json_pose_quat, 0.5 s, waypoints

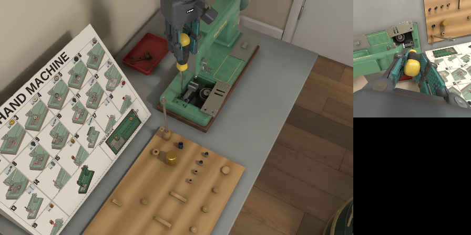R 903 7 237, 0 1 -100, 67 74 1, 27. Base. Camera 727 605 840, 17 -54 -82, -96 -29 -1
{"arm": {"position": [0.903, 0.007, 0.237], "rotation": [0.003, -0.360, -0.933, -0.005], "gripper": 0.027}, "base": [0.000, 0.000, 0.000]}

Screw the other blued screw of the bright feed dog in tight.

{"arm": {"position": [0.901, 0.007, 0.231], "rotation": [0.002, -0.436, -0.900, -0.005], "gripper": 0.000}, "base": [0.000, 0.000, -0.001]}
